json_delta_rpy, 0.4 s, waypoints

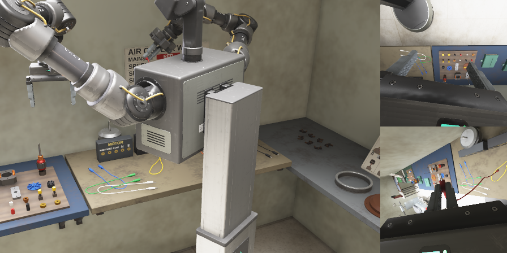R 507 -296 514, 51 47 -72, -33 -67 -67, 11. L 359 302 506, 0 0 -100, 64 77 0, 110. Base. Camera -736 1063 969, 55 -74 -39, -80 -60 2

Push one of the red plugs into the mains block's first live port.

{"right": {"position": {"x": 0.1, "y": -0.6, "z": 1.5}, "grip": 0.06}, "left": {"position": {"x": -0.1, "y": 0.0, "z": 0.0}}}
